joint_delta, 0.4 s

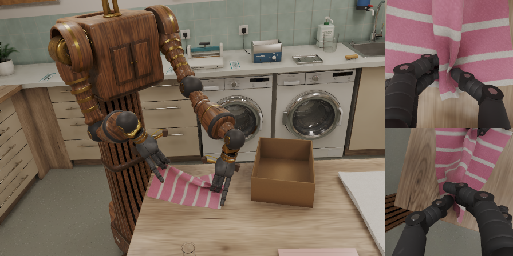R joints 3 -5 118 22 -111 36, 460 -120 141, 13 42 -90, 90 -43 -8, 0, tips 0 -1 145, 23 1 145, 0 16 148, -23 84 142. L joints 47 -14 29 5 -89 -37, 607 26 17, -24 -20 -95, -67 74 1, 6, tips 0 12 143, 23 -12 146, 0 -12 145, -23 -91 138. Torso joints 905. Camera 1355 -664 827, -69 55 -47, 65 75 -9

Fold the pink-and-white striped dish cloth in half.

Rt500505498i500500500m500491497r500500500 L495499508498494501494t500493497i500508498m500506498r500500499
